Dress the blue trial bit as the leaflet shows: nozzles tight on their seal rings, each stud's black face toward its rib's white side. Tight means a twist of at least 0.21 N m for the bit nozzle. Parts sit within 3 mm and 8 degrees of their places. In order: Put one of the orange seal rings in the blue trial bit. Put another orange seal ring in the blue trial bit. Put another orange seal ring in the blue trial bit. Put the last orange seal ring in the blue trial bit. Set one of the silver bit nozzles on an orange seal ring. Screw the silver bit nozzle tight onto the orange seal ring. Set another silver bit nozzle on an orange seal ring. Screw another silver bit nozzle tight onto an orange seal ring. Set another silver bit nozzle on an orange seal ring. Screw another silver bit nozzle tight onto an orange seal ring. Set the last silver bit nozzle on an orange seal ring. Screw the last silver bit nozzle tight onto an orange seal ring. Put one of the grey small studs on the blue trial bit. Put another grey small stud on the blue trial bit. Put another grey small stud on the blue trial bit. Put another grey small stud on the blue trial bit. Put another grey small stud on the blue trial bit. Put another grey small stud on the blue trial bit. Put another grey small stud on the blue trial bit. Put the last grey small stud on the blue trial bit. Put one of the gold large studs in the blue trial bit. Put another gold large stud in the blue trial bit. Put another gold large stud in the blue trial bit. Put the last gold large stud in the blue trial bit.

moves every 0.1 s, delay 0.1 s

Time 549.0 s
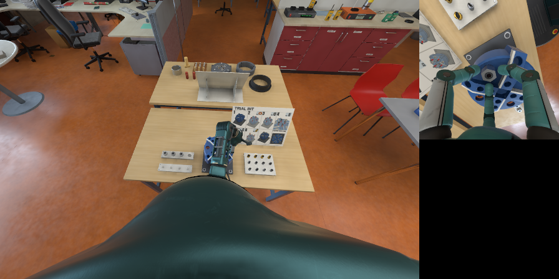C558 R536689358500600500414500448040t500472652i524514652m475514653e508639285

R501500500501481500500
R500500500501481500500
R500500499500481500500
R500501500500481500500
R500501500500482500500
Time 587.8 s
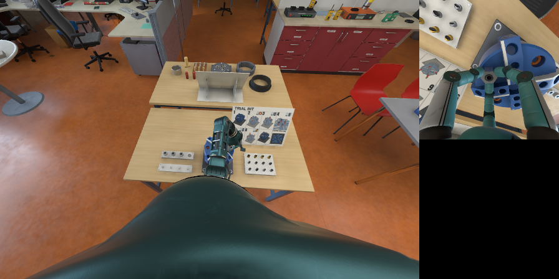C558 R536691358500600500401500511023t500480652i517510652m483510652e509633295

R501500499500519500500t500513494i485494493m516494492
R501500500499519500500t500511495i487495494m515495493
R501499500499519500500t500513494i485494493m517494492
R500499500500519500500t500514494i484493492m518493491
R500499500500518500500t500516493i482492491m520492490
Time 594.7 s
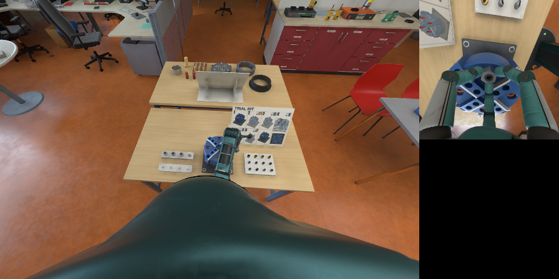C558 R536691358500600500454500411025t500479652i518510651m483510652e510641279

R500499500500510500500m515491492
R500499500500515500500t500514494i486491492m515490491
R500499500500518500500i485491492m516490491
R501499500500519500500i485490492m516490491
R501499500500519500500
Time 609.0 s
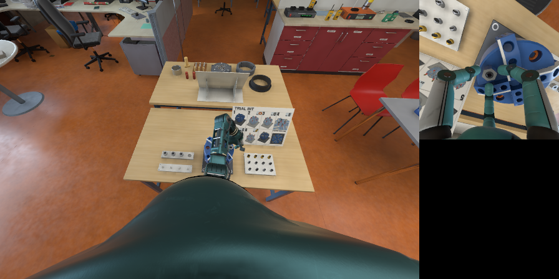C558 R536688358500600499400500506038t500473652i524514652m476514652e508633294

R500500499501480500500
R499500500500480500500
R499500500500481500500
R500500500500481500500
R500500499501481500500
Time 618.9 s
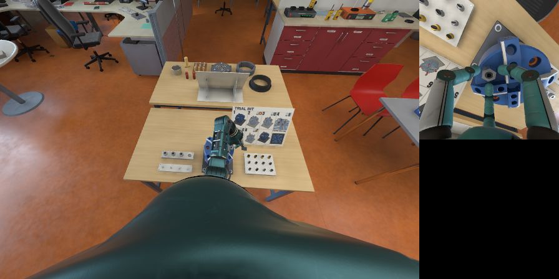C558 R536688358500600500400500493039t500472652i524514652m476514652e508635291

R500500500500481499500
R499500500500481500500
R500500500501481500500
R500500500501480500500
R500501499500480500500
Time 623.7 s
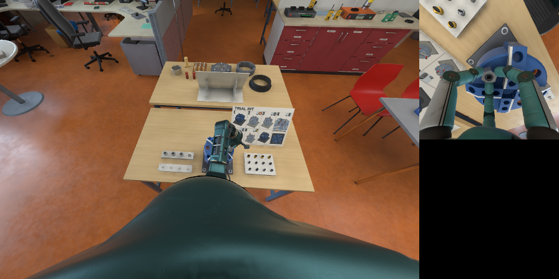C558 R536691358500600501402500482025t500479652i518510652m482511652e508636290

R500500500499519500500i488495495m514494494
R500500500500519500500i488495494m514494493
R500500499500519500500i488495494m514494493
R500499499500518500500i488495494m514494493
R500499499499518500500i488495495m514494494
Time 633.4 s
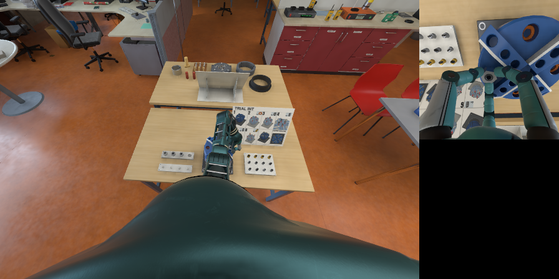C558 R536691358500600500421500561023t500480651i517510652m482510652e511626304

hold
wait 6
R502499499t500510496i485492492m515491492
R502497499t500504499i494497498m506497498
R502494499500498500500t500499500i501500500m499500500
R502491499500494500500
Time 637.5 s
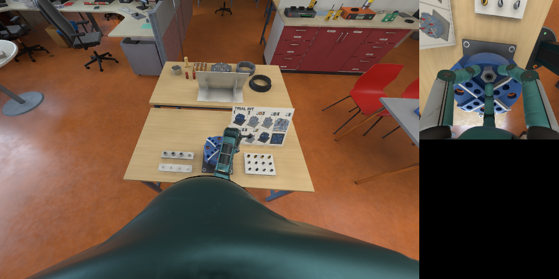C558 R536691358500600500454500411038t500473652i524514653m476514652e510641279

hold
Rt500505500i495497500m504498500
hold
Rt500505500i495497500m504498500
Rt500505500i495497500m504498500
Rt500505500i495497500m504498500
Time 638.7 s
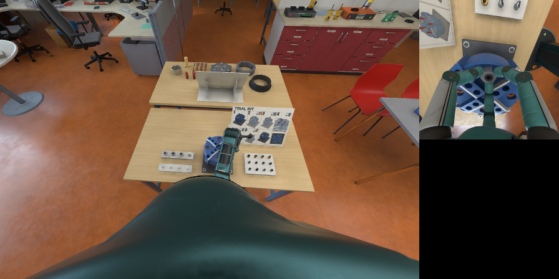C558 R536691358500600500454500411023t500480652i516509652m482510652e510641279

R499499500500502500500
R499499500500506500500
R500499500500510500500
R500499500500515500500
R500499500500518500500
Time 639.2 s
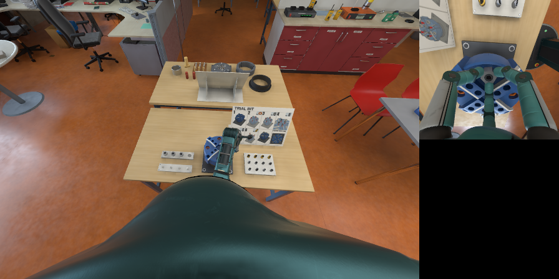C558 R536691358500600500447500415022t500480652i516509652m482510652e509641279

R500499500500519500500
R500499500500519500500
R500499500500519500500
R500499500500519500500
R499500500500519500500
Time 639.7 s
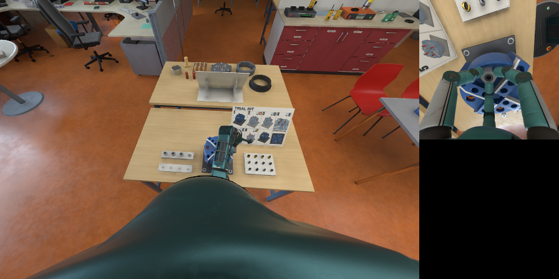C558 R536691358500600500423500436022t500480652i516509652m482510652e509640282

R499500500500519500500
R499500500500518500500
R500500501499518500500
R500500501499519500500
R500500501500519500500
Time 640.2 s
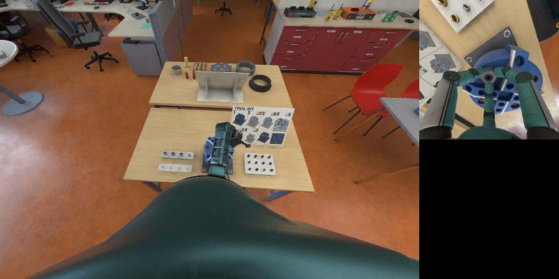C558 R536691358500600500406500465022t500480652i516509652m482510652e508638287

R500500500500519500500
R500500500500519500500
R500500500500519500500
R500500500500518500500
R501500500500518500500
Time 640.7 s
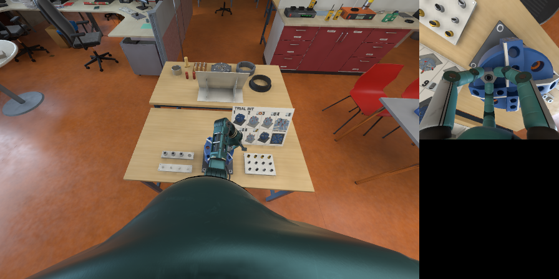C558 R536691358500600500400500502022t500480652i516509652m482510652e508634293

R501499500500519500500
R501499500500519500500
R501499500499519500500
R501499500500519500500
R501500500500519500500
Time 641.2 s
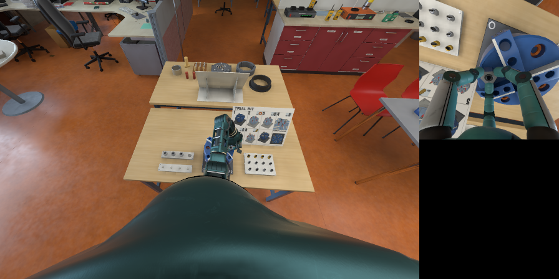C558 R536691358500600500405500531022t500480652i516509652m482510652e509631298

R501500500500519500500
R501500500500517501500
R501500500500514501500
R501499500500511500500
R500499500500508500500
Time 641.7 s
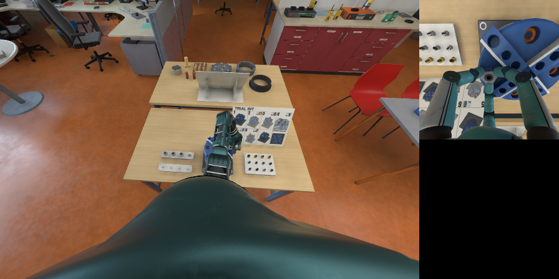C558 R536691358500600500420500560022t500480652i516509652m482510652e511626304

R501499500500504500500
hold
hold
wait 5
R500498500t500508497i489493494m510494495
R500497500t500501500i499499500m501499500
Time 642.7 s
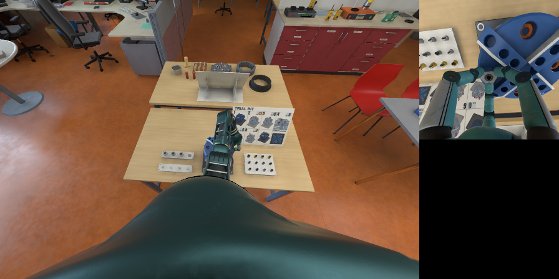C558 R536691358500600500423500564023t500480652i516509652m482510652e511626304

R500494500500498500500t500499500i501500500m499500500
R500492500500494500500t500499500i501501500m499501500
R499494500500488500500t500498499i501501499m499501499
R499497500500484500500t500497499i502501499m498501499
R499500500500481500500t500495500i506504500m495503500
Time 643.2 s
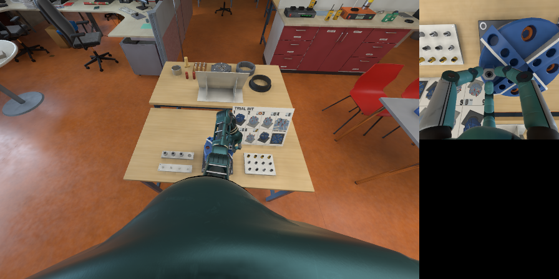C558 R536688358500600500415500553028t500477652i518511652m480511652e510628302

R500500500500480500500t500495500
R500500499500480500500
R501499499500480500500
R501500499500480500500
R500500500500480500500t500500501
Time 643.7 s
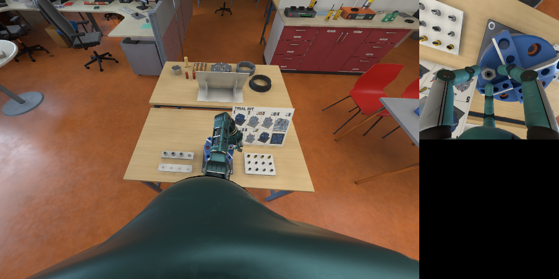C558 R536688358500600500402500519039t500472652i524514653m476514652e509632296

R500500500500480500500
R500500500501480500500
R500500499501480500500
R500500499500480500500
R500500500500480500500
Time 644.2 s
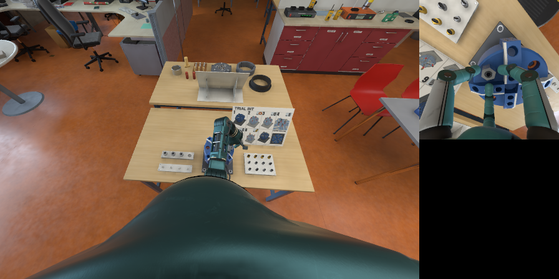C558 R536688358500600500401500487039t500472653i524514653m476514652e508635291

R500501500500480500500
R500501500500480500500
R500500500500480500500
R500500500501480500500
R501500500501480500500
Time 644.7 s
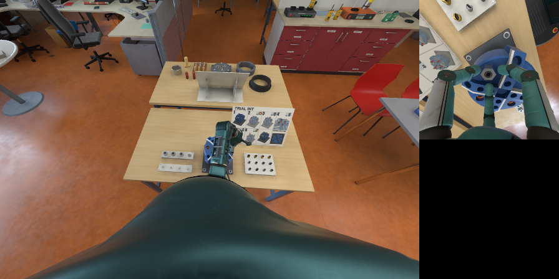C558 R536688358500600500413500450039t500472653i524514653m476514652e508639285

R500501500500480500500
R500500500500480500500
R500500500500480501500
R501501500500480501500
R501502501501482500500
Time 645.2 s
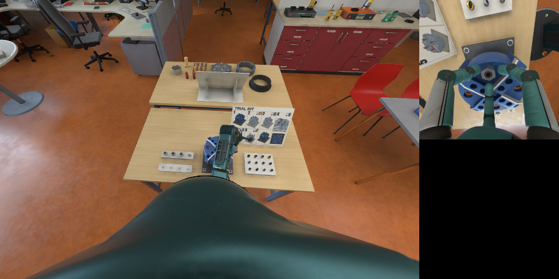C558 R536689358500600500437499423039t500472653i524514653m476514652e509640281

R500503500501484500500
R500504500500488500500
R500504501500492500500
R500503501500495500500
R500502500500497500500
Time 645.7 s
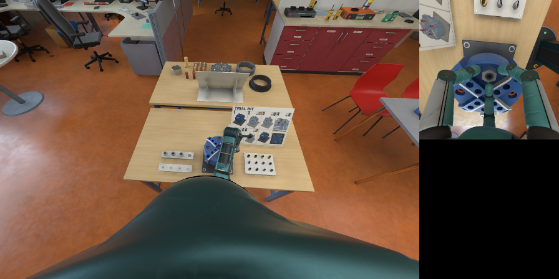C558 R536690358500600500453500412039t500472653i524514653m476514652e510641279

hold
hold
hold
Rt500506500i495497500m504498501
hold
Rt500506500i495497500m504497500
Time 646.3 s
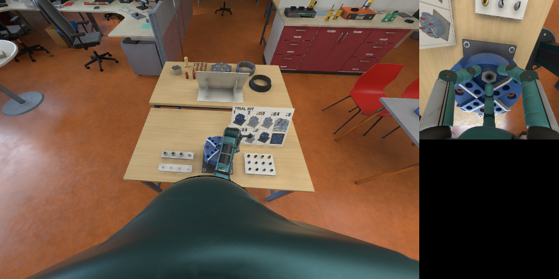C558 R536691358500600500454500411034t500476653i522513653m477513653e510641279

Rt500506500i495497500m506497500
Rt500501499i497498499m502499499
Rt500507497i492495496m508495496
Rt500513494i485492492m515491492
Rt500515493i483490491m517490491
Rt500512495i487492493m514492493
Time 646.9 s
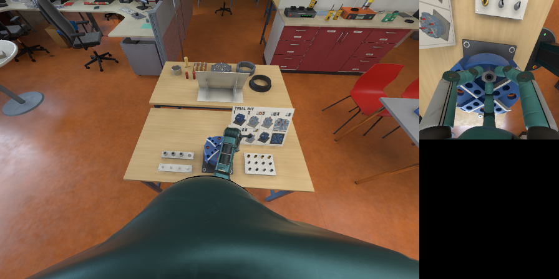C558 R536691358500600500454500411026t500479653i518510652m480511653e510641279

Rt500511495
hold
Ri486492493m514492493
hold
R499500499500502500500t500512494i485491492m515491492
R499500499500505500500t500513494
R499500499500510500500
R499500499500515500500t500514494i484491491m516490492
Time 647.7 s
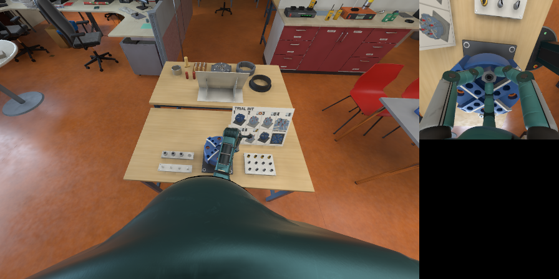C558 R536691358500600500450500413025t500479652i518510652m481511652e509641279

R499500499500518500500i483490490m517490491
R499500499500519500500t500515493i482489490m518489490
R499500499500519500500
R499500499500519500500m518489490
R499500499500519500500
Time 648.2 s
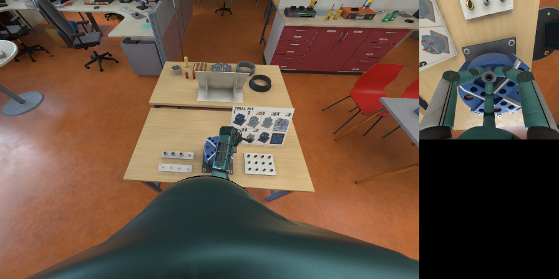C558 R536691358500600501425501433025t500479652i517510652m481511652e508640282

R499500500499519500500
R499500500499519500500
R499500500500519500500
R499500500500519500500
R499500500500519500500
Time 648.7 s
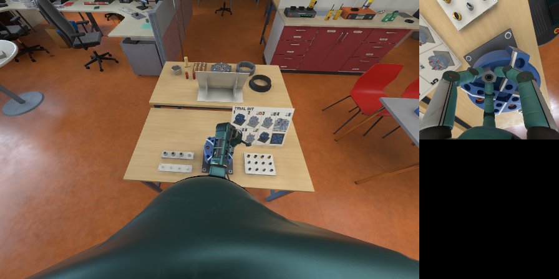C558 R536691358500600500409500459025t500480652i517510652m481511652e508638286

R499500500500519500500
R499500500500519500500
R499500500500520501500
R499500500500520501500
R500500500499519500500
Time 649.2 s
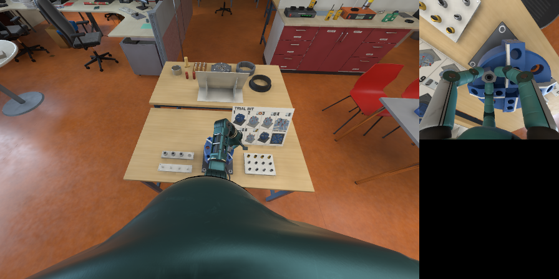C558 R536691358500600501400500491025t500479652i517510652m481511652e508635291

R500500500499519500500
R500500500500520500500
R500500500500520500500
R500500500500520500500
R500500500500519500500
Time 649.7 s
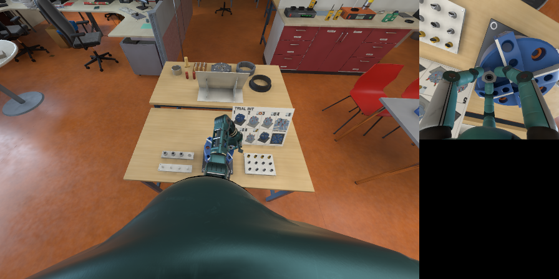C558 R536691358500600500404500527025t500479652i517510652m481511652e509631298

R500500500500520500500
R500500500500520500500
R500500500500518500500
R500500501500515501500i483489490m519488490
R500500501500512501500i483489490m519488490
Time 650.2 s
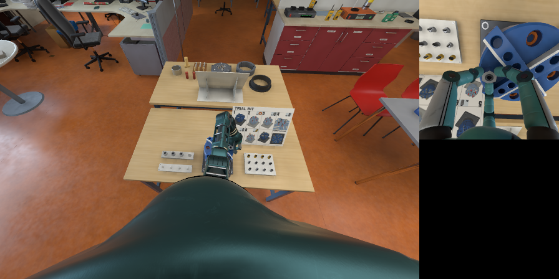C558 R536691358500600500415500553026t500479652i517510652m480512652e510628302

R501500501500509500500m520487490
R501501501500506500500i484490491m520487490
R502501501i484490491m520487490
Ri484490491m520487490
Ri484490491m519487489
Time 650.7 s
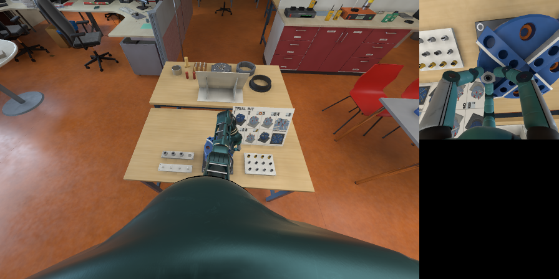C558 R536691358500600500423499564025t500480652i516509652m479512652e511626304

Ri484490491m520487489
Rm519486489
Rm519486490
Rm519486490
Rm519486489
Rm519486489
R502500501t500509497i491495496m511492495
R502498501t500501500i499499500m501499500
R502496502500499500500t500499500i501500500m499500500
R502494502500496500500t500499500i501501500m499501500
R501493502500491500500t500498499i501500499m499501499
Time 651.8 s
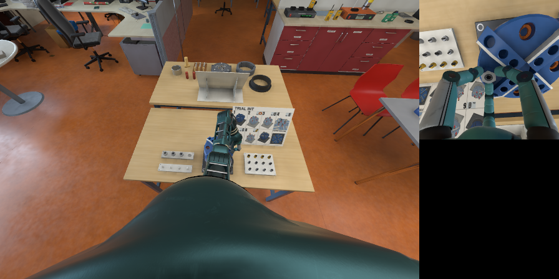C558 R536690358500600500423500563030t500478653i519511653m478513653e511626304

R500496501500485500500t500498499i500500499m498501500
R499499499500481500500t500497500i502501499m498501500
R499500499500480500500t500497500i504502500
R500500499500480499500t500497500
R500500500500480499500
